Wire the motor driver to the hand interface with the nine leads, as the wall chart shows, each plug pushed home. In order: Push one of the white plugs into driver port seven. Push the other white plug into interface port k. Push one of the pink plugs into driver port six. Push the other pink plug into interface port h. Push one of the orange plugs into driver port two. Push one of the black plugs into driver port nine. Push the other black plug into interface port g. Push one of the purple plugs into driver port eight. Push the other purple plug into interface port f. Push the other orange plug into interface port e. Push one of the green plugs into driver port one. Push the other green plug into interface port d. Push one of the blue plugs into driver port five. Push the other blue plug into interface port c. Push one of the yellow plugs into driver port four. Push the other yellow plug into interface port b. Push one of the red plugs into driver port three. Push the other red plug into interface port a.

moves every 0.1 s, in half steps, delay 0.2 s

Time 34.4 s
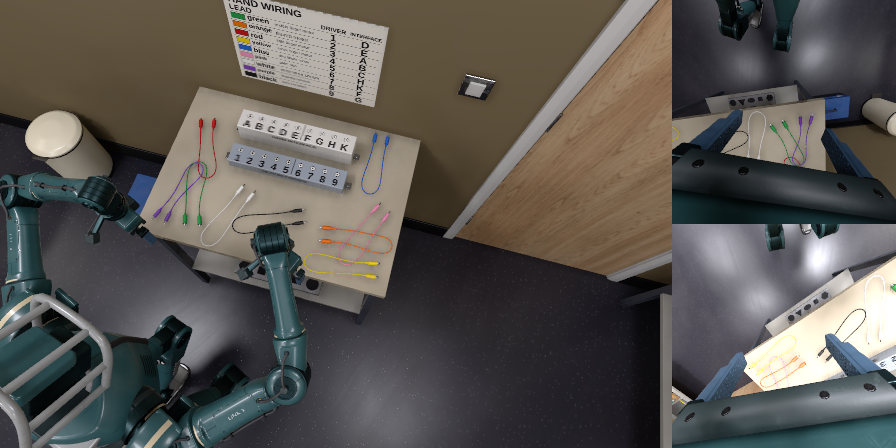C570 R473770321500600501421499562110e480748254 L376777350499600501421499561110e311756366

hold
R500496500 L500496500
R500484500e500484500 L500484500e500484500
R500468500e500468500 L500468500e500468500
R500456500e500458500 L500456500e500458500
R500450500e496454502 L500450500e502454499
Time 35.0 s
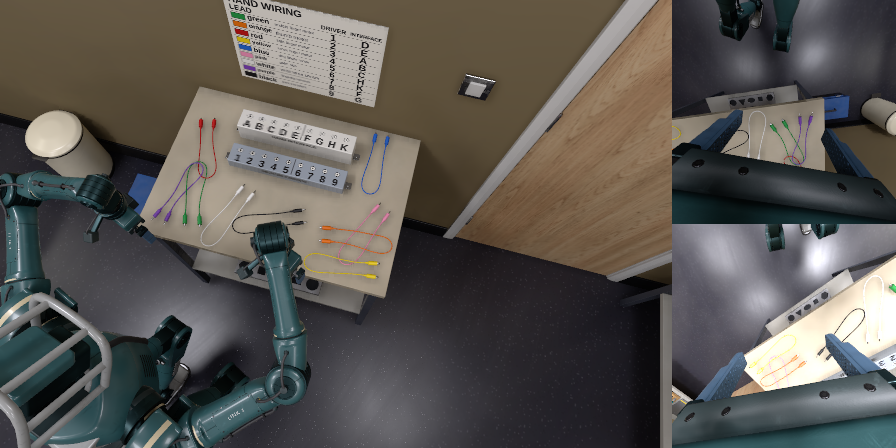C570 R473767321500600501421499562110e480746254 L376774350499600501421499561110e311755366

R500454500e498456501 L500454500e502458499
R500458500e498460501 L500458500e503460501
R500464500e500464500 L500464500e500462500
R500466500e500464500 L500466500e500464500
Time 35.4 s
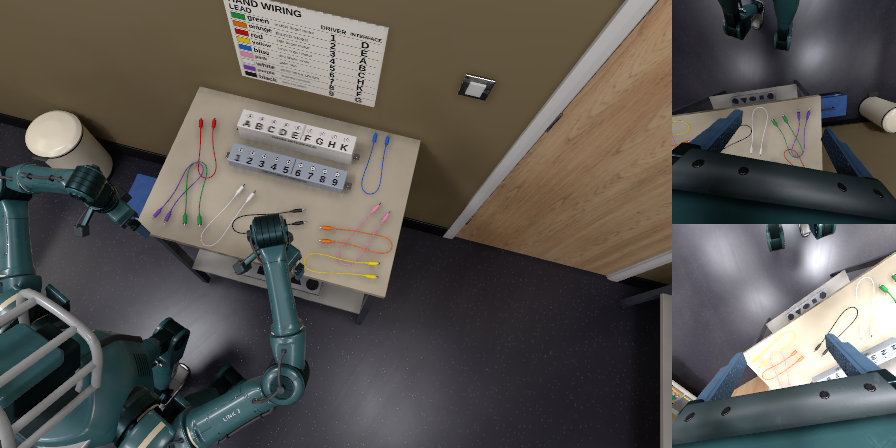C570 R473757321500600501421499562110e479736254 L376764350499600501421499561110e311745366

R500466500e502464499 L500466500e500466500
R500462500e500462500 L500462500e500462500
R500462500e500464500 L500464500e500462500
R500466500e502466499 L500468500e498466501
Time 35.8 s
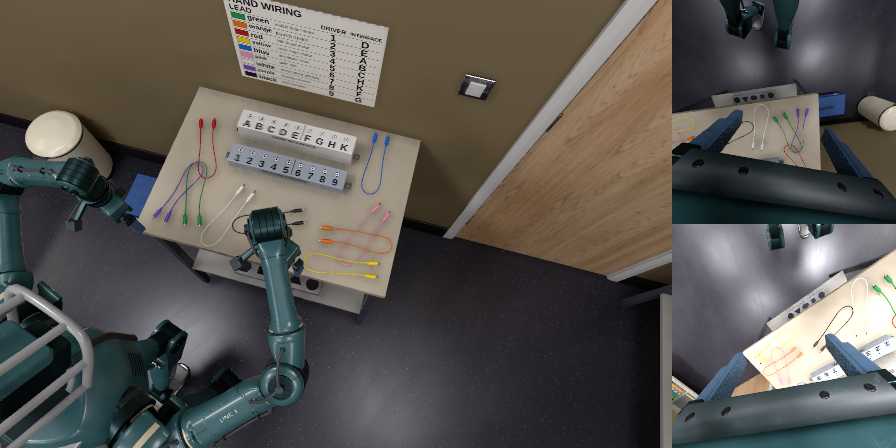C570 R473749321500600501421499562110e480728254 L376756350499600501421499561110e311737366

R500476500e504470498 L500476500e496470502
hold
R500500500
hold
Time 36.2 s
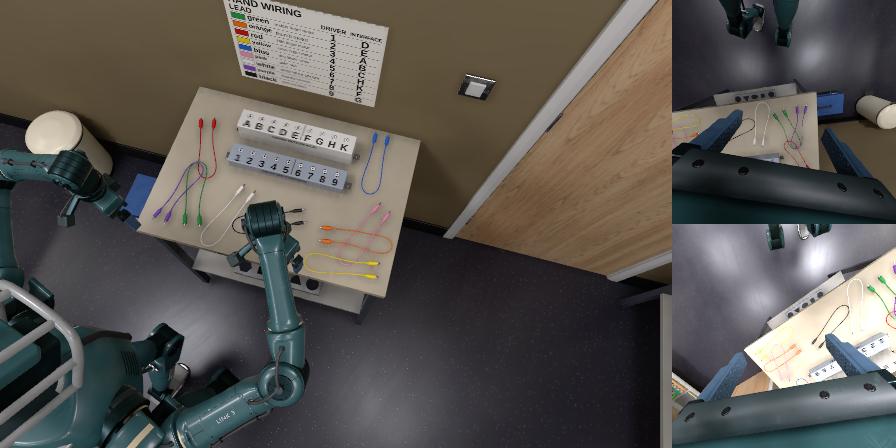C570 R473742321500600501421499562110e480721254 L376750350499600501421499561110e311729366

hold
hold
L500498500 B501500501
B508496505
B520489513
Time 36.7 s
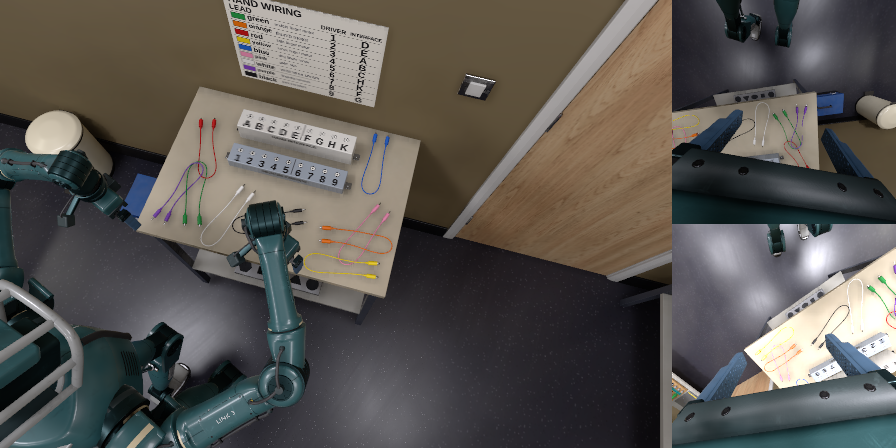C570 R473743321500600501421499562110e480720254 L376750350499600501421499561110e311729366

B533482522
B543477529
B547474532
B546475531
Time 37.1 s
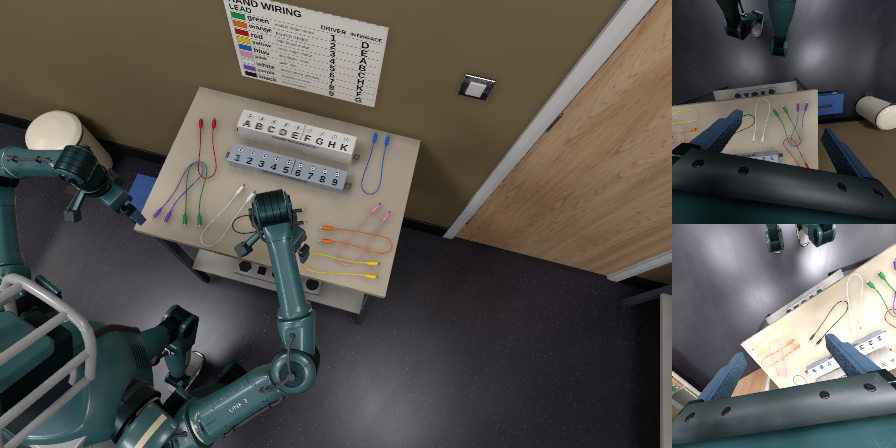C570 R478742329500600501419499559110e488720262 L380750354500600502419499558110e315729368

B540479527
B530484520
B517491512
hold
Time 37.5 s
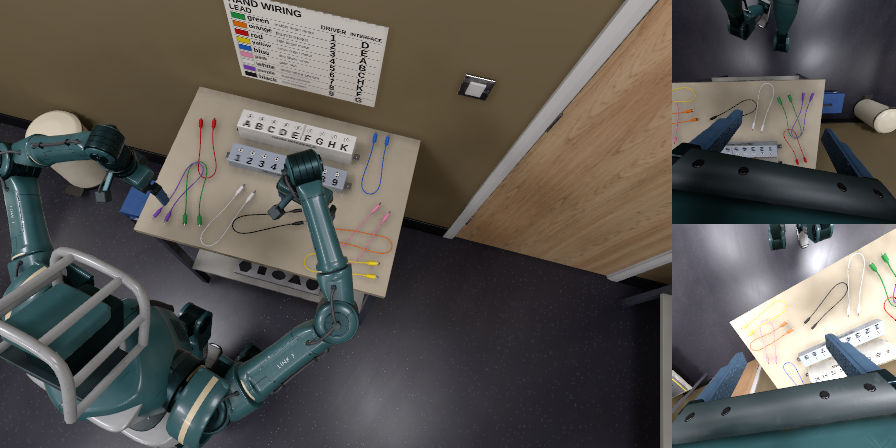C570 R491743350500600501414499551110e506720284 L391750365499600501414499551110e324729373

hold
B499500500
B502498501
B504498502
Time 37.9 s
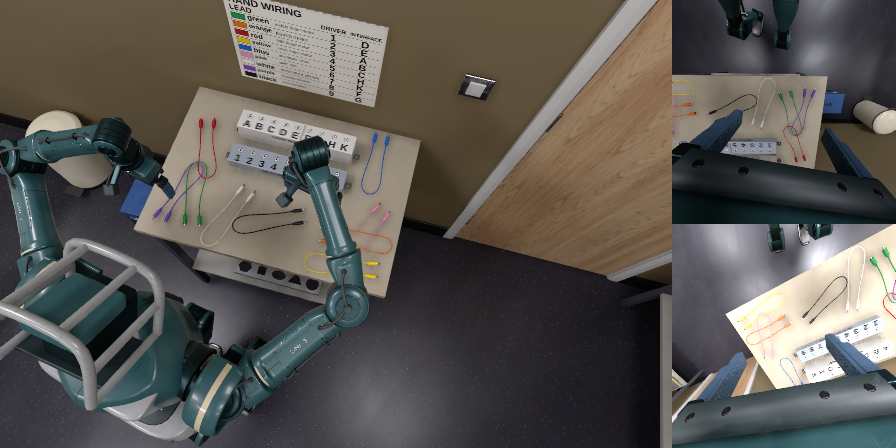C570 R493743354500600501413499549110e510720289 L393750368499600501413499549110e326729374

B505498503
B505497504
B505496504
B506496504
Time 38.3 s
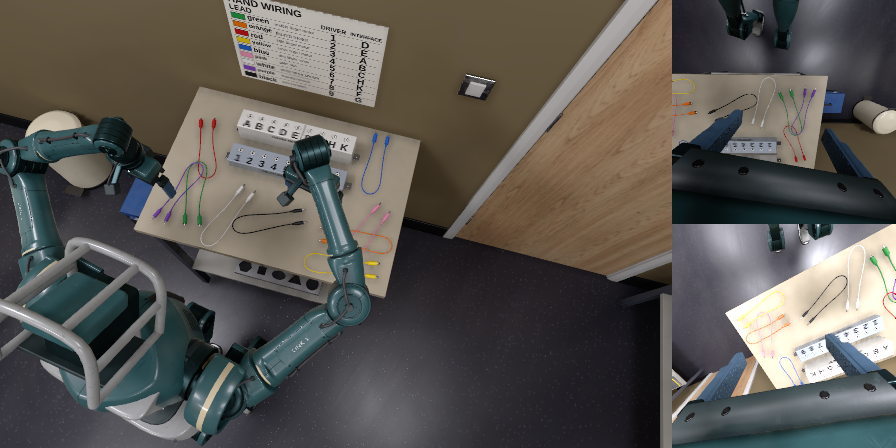C570 R493743356500600501413499549110e511720290 L393750369499600501412499548110e326729375

B507497504
B507496505
B508496505
B508496505
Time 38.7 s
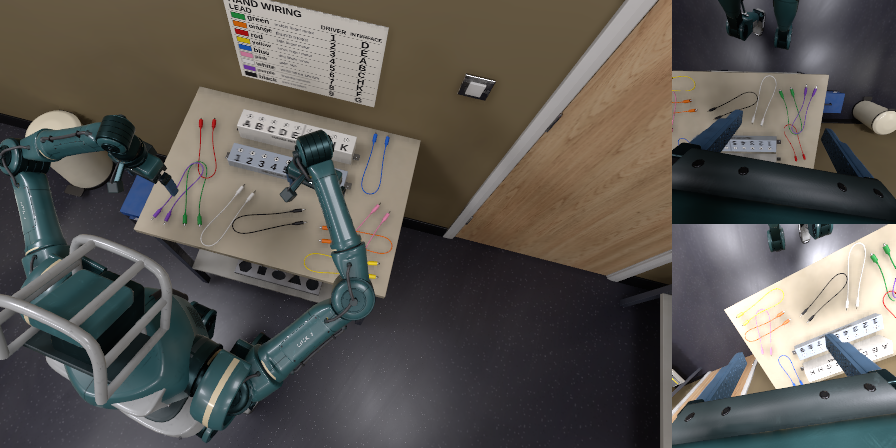C570 R495743358500600501412499548110e513720293 L395750370499600501412499547110e328729375

B508495506
B508495506
B509495506
B509495506
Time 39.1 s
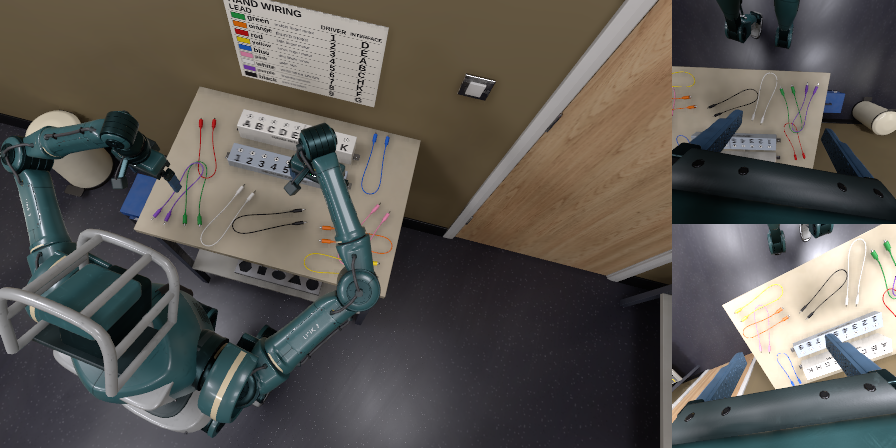C570 R497743362500600501411499546110e516720297 L396750372499600501411499546110e329729376

B510495506
B510495506
B509495507
B509495507
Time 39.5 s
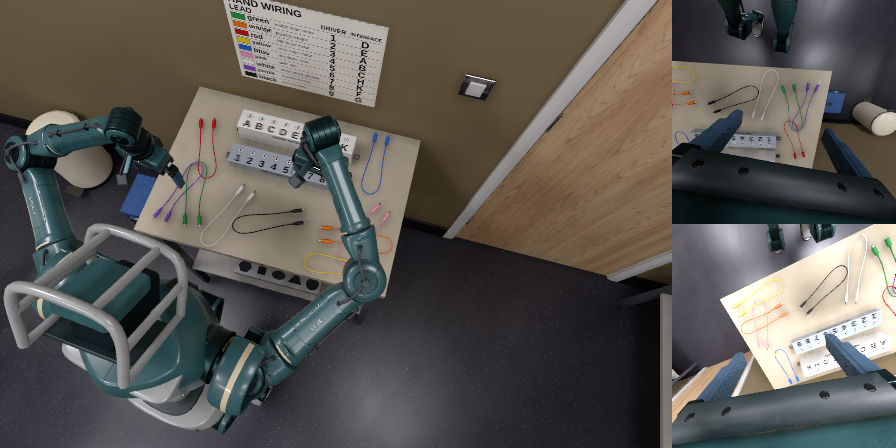C570 R499743367500600501410499544110e520720302 L398750375499600501410499544110e331729378

B509495506
B508495505
B508495505
B508495506
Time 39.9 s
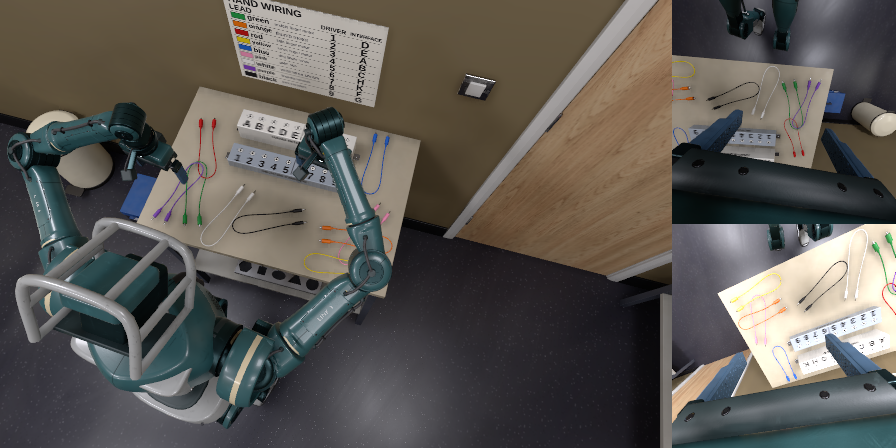C570 R500743371500600501410499543110e523720307 L400750377499600501409499542110e333729379

B508496506
B507496505
B506496504
B506497504
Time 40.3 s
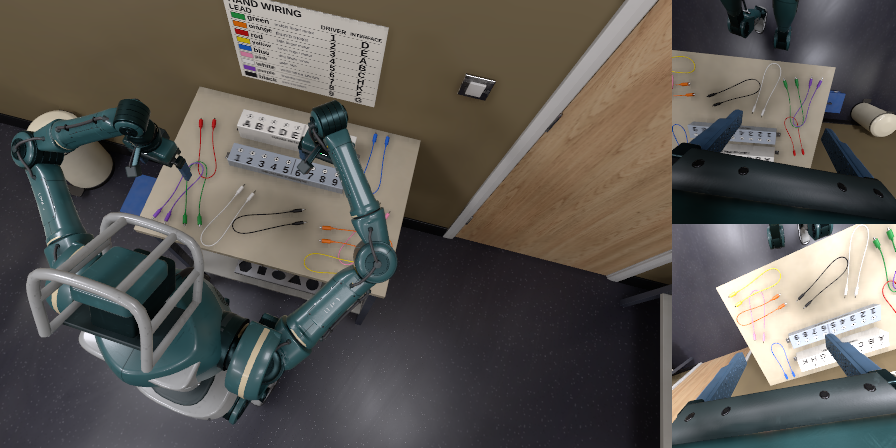C570 R502743375500600501409499541110e525720312 L402750380499600501409499540110e334729380

B505497503
B504498503
B504498503
B503498502
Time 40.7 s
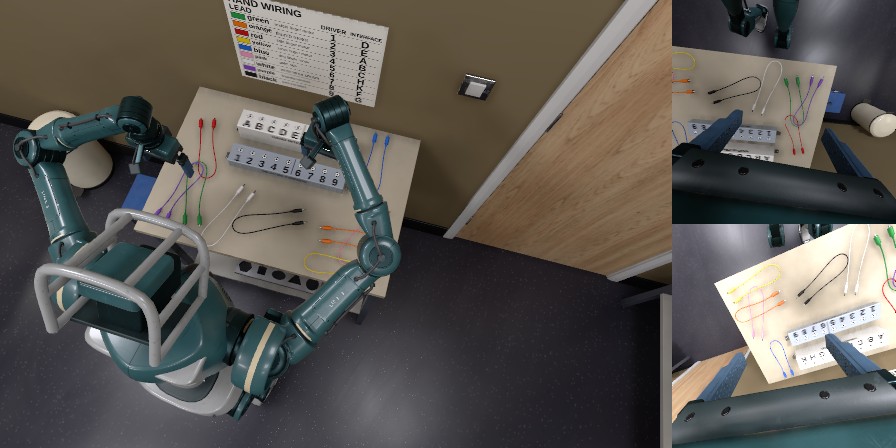C570 R503743378500600501408499540110e527720315 L403750381499600501408499539110e335729381

B502498501
B502499501
hold
hold
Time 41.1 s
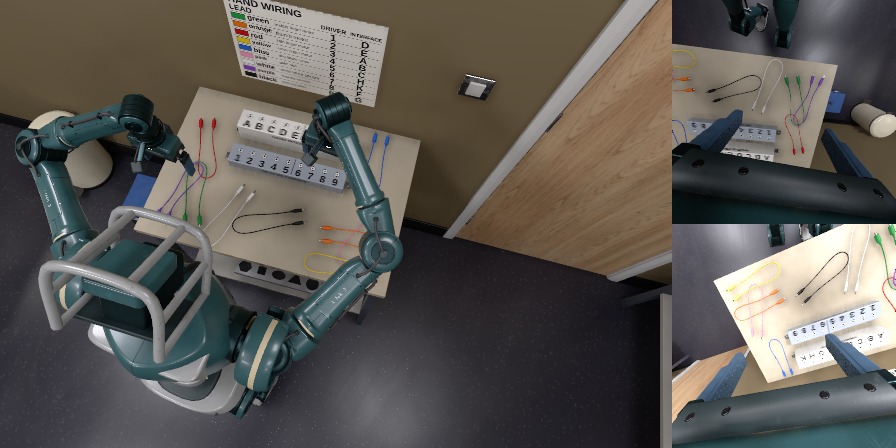C570 R504743380500600501408499539110e529720316 L403750382499600501408499539110e336729381

hold
hold
hold
hold
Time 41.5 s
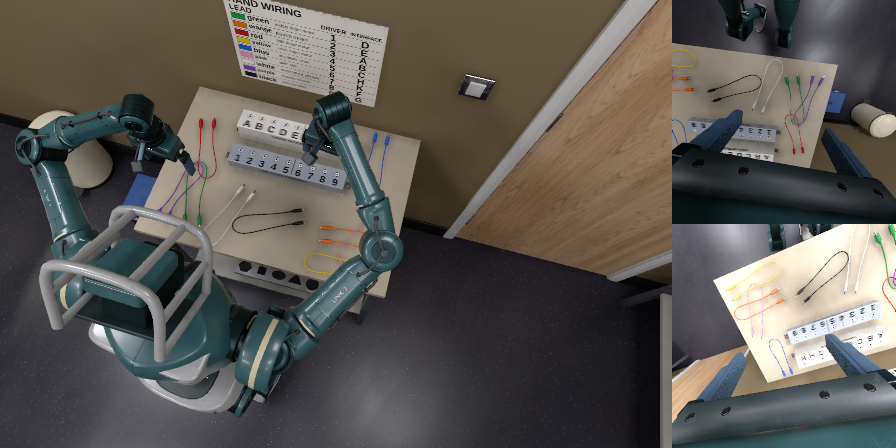C570 R504743380500600501408499539110e529720317 L403750382499600501408499539110e336729382

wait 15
B500497500
B500490500
B499482500
B499475500
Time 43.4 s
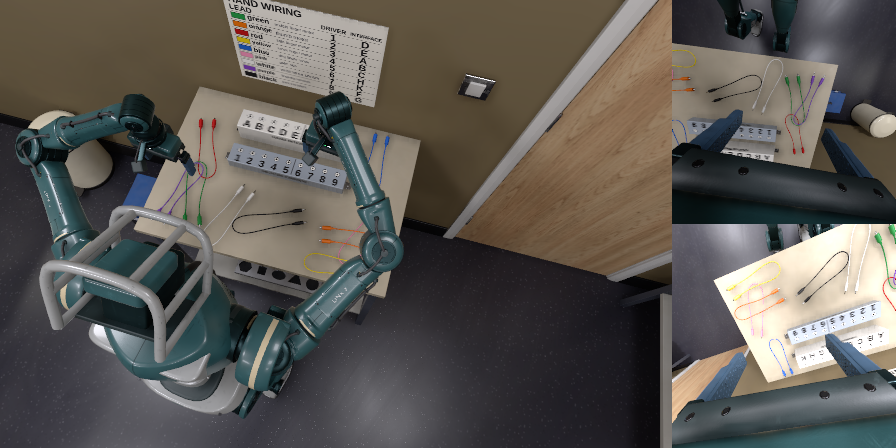C570 R505742380500600501408499539110e529720317 L404750382499600501408499539110e336729381

B499471500
B499470500
B498471500
B498475500
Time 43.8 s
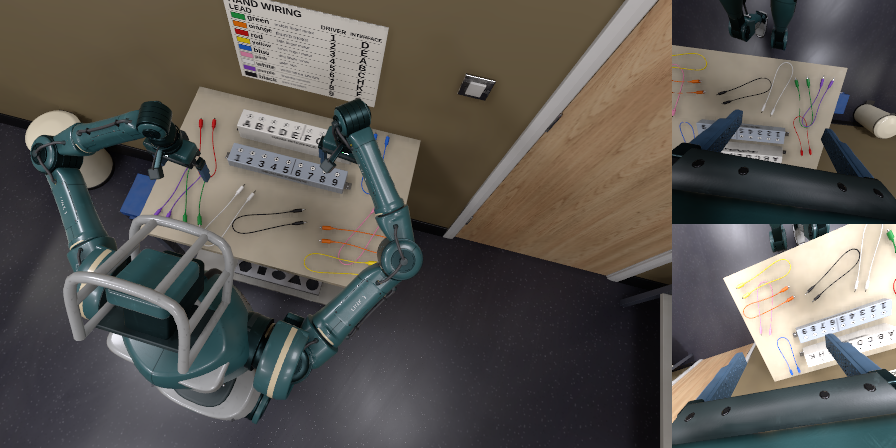C570 R515743375500600501408499539110e538720312 L415750377499600501408499539110e346729377

B499481500
B500489500
B500495498
B502496490
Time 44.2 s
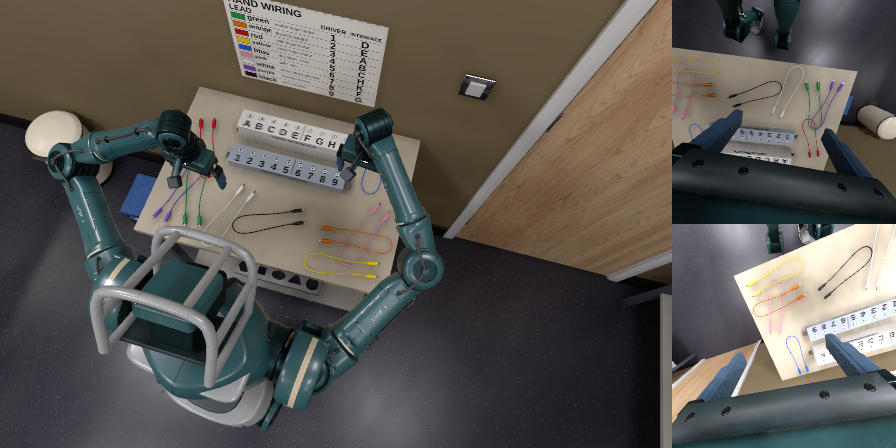C570 R525743370499600501408499539110e548720308 L424750373499600501408498539110e356729372

B504491475
B505483460
B507477448
B508473438
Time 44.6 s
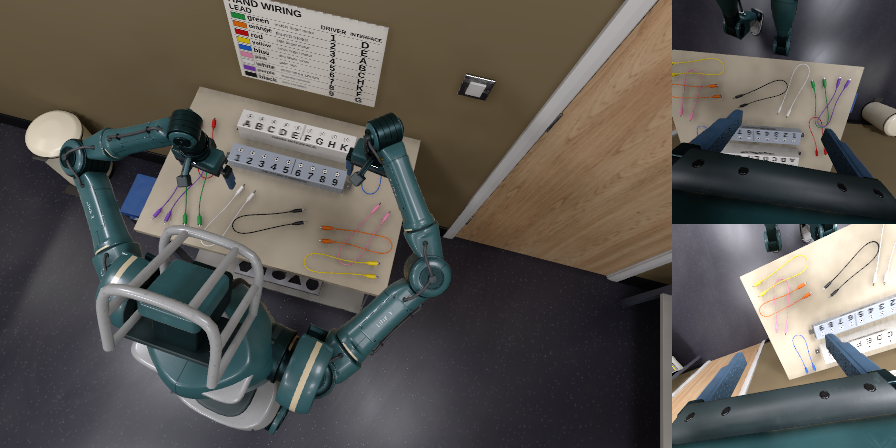C570 R532742366500600501410500544110e553720303 L432750373499600501410499543110e362729375

B509471432
B509471431
B508472434
B507474439
